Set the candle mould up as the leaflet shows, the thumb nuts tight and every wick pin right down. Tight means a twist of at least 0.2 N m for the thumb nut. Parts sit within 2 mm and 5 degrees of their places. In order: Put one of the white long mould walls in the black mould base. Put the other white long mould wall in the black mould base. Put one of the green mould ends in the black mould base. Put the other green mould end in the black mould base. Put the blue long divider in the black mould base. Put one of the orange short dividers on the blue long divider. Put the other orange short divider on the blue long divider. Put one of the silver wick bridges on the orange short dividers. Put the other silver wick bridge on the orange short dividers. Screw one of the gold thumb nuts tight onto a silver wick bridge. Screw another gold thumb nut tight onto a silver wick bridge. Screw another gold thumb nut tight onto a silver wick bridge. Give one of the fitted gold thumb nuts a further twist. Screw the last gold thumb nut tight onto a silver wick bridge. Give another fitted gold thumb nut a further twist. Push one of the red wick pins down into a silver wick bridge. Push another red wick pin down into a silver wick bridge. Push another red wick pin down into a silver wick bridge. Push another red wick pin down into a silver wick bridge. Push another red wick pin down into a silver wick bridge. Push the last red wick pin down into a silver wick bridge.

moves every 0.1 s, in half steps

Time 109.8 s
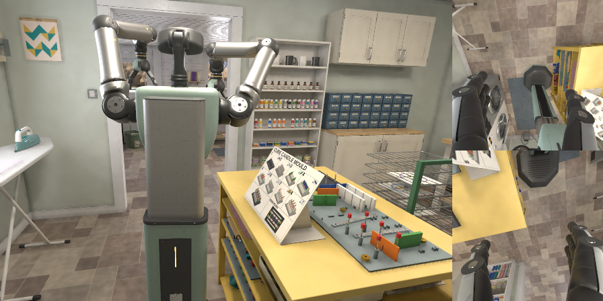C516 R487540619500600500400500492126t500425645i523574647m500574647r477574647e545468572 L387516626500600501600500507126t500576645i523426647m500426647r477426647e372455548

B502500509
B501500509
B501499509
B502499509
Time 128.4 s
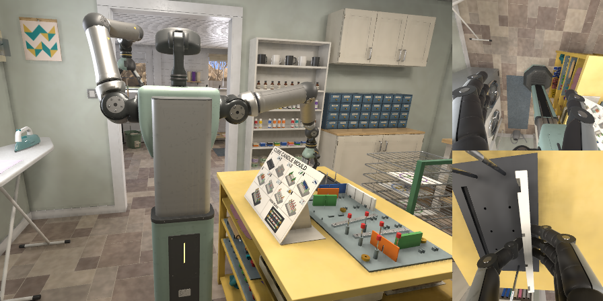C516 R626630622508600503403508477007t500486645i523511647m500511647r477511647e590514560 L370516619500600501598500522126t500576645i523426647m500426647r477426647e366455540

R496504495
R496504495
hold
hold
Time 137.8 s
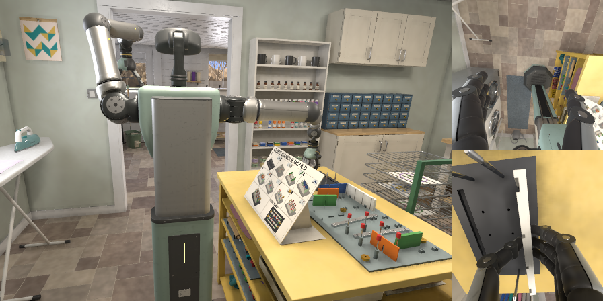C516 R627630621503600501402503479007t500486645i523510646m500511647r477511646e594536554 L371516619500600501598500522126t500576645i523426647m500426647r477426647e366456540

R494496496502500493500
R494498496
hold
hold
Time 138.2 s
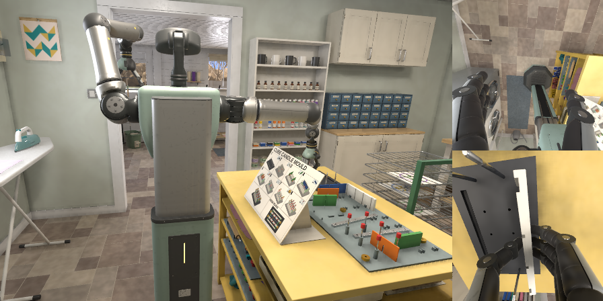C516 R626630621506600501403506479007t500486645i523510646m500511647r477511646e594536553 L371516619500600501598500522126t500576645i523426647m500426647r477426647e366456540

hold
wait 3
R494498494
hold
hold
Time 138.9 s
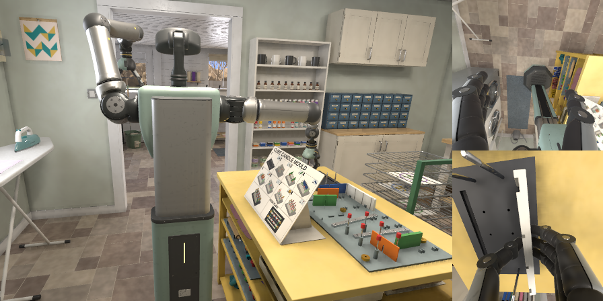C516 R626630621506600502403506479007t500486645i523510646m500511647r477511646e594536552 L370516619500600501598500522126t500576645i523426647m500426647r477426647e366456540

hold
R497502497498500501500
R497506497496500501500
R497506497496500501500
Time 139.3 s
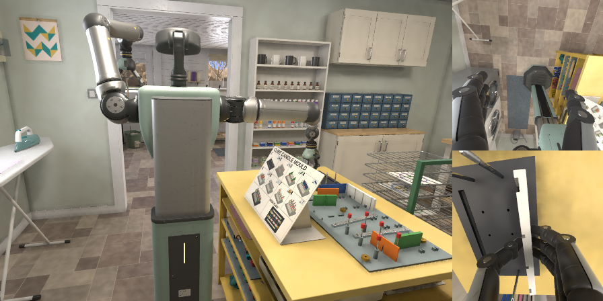C516 R626631621506600500402505478007t500486645i523510646m500511647r477511646e594536554 L370516619500600501598500522126t500576645i523426647m500426647r477426647e366456540

R496506495
hold
R496500495
R496498499
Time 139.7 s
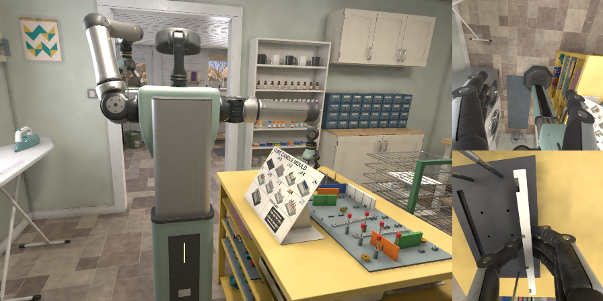C516 R626632621505600499402505478007t500486645i523510646m500511647r477511646e593536555 L371516619500600501598500522126t500576645i523426647m500426647r477426647e366456540

R494498502
hold
R494500496502500499500
R496500495504500501500
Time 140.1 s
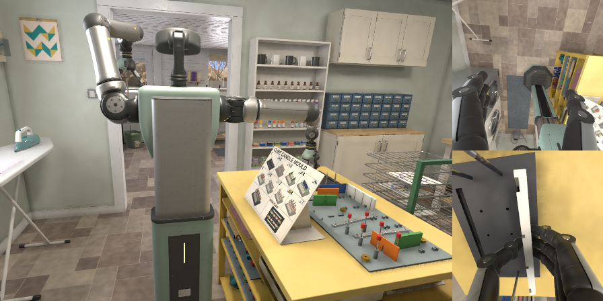C516 R626632622506600500403506478007t500486645i523510646m500511647r477511646e593536556 L370516619500600501598500522126t500576645i523426647m500426647r477426647e366456540

R496500495
R494500494
R492500495
R494498494501500502500
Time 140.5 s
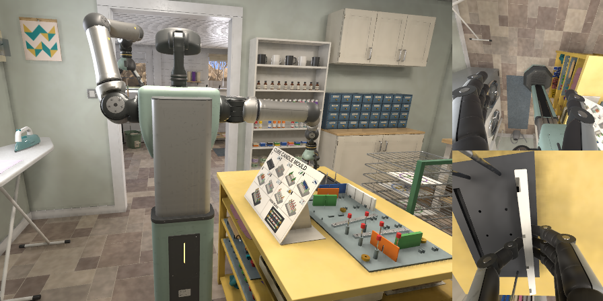C516 R626633622505600501403505478007t500486645i523511646m500511647r477511646e594536554 L371516619500600501598500522126t500576645i523426647m500426647r477426647e366456540

R496498495499500504500
R500500494498500511500
R502502495495500517500
R502504495494500519500
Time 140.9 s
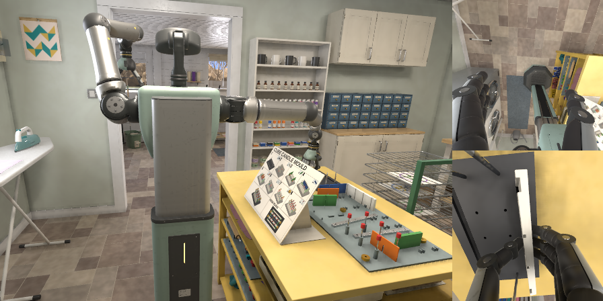C516 R627633622496600499402496478008t500486645i523511646m500511647r477511646e593536559 L370516619500600501598500522126t500576645i523426647m500426647r477426647e366456540

R500504494495500517500
R497500492497500510500
hold
hold
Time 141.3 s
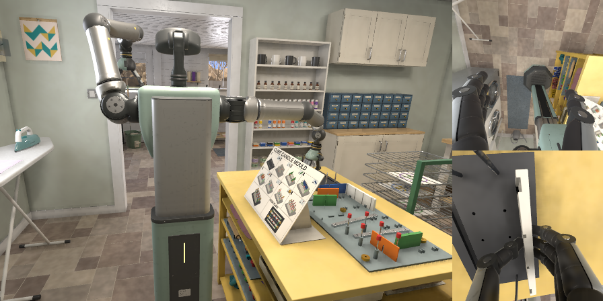C516 R627634622490599497403489478007t500486645i523511646m500511647r477511646e591536566 L370516619500600501598500522126t500576645i523426647m500426647r477426647e366456540

R495500491500502500500t500509497i500496499m500495498r500496499
Rt500503499i500499500m500498500r500499500
Rt500499500i500501500m500501500r500501500
hold
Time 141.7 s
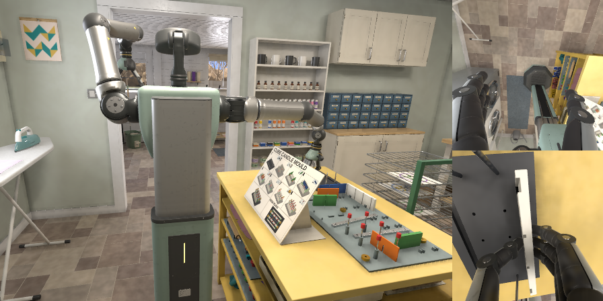C516 R627634622490599498403489479010t500485645i523512647m500512647r477512647e591536566 L370516619500600501598500522126t500576645i523426647m500426647r477426647e366456540

Rt500499500i500501500m500501500r500501500
Rt500499500i500501500m500501500r500501500
Rt500497500i500503500m500503500r500503500
Rt500493500i500507500m500508500r500507500
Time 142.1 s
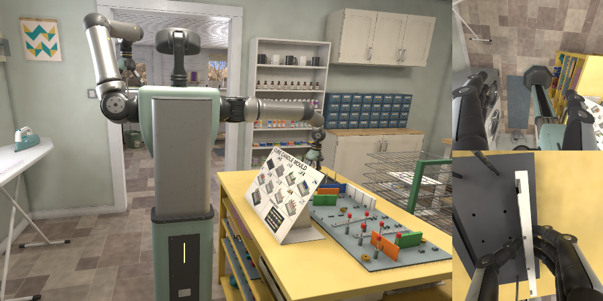C516 R627634621490599497403489479013t500483645i523513647m500514647r477514647e591536566 L371516619500600501598500522126t500576645i523426647m500426647r477426647e366456540

Rt500492500i500508500m500508500r500508500
Rt500495500r500506500
Rt500498500
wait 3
R495496491
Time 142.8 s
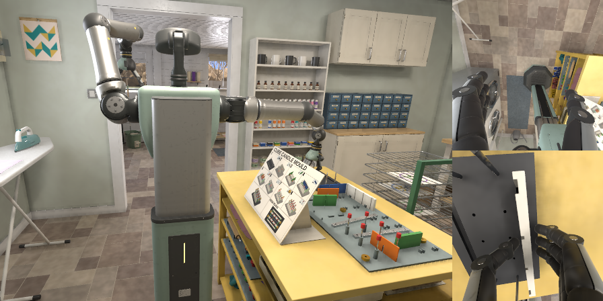C516 R627634621490599497403489479026t500477645i523521647m500521647r477521647e591536566 L370516619500600501598500522126t500576645i523426647m500426647r477426647e366456540

R497488475501500497500
R504480458502498495500
R508470446502498493500
R509460443502498493500
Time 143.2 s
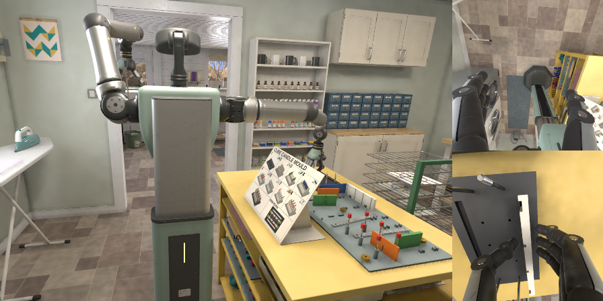C516 R629630615493600499403493478026t500477645i523521647m500521647r477521647e593536555 L371516619500600501598500522126t500576645i523426647m500426647r477426647e366456540

R511440443501500491500e508486459
R519424440501500491500e503472461
R533432426501498496500e500464472
R550452416e498456484
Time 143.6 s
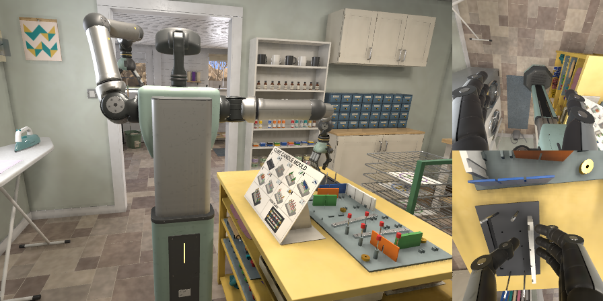C516 R635616602499600500403499477026t500477645i523521647m500521647r477521647e595530540 L370516619500600501598500522126t500576645i523426647m500426647r477426647e366455540

R567478410500500500500e496452501
R576498411e496462523
R574506416e496476531
R559510423e499496539
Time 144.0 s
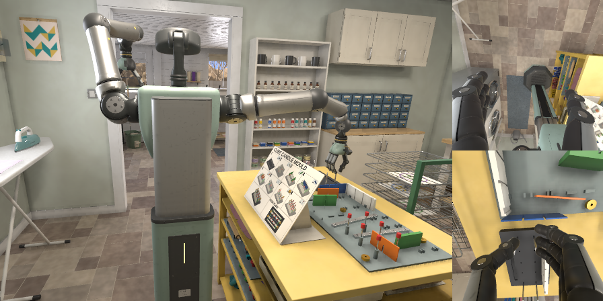C516 R650614584499600500403499477026t500477645i523521647m500521647r477521647e594520537 L371516619500600501598500522126t500576645i523426647m500426647r477426647e366456540

R546508434
R538508439
R531510444
R527510445
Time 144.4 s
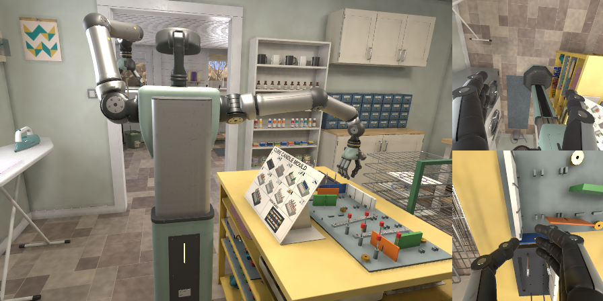C516 R660616571499600500403499477026t500477645i523521647m500521647r477521647e594520538 L370516619500600501598500522126t500576645i523426647m500426647r477426647e366456540

R529510445
R527508445
R520506455
R511506466
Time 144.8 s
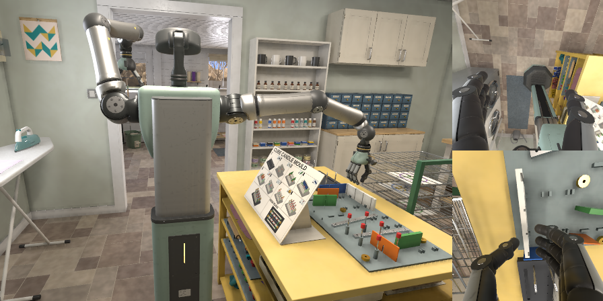C516 R667618561499600500403499477026t500477645i523521647m500521647r477521647e594523539 L371516619500600501598500522126t500576645i523426647m500426647r477426647e366456540

R503504480
hold
hold
hold
hold
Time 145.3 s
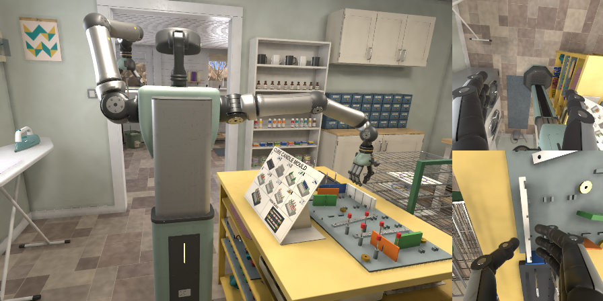C516 R668619559499600500403499477026t500477645i523521647m500521647r477521647e594524539 L370516619500600501598500522126t500576645i523426647m500426647r477426647e366456540

hold
hold
R494500496
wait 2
R492484496500512500500i500501500m500501500r500501500
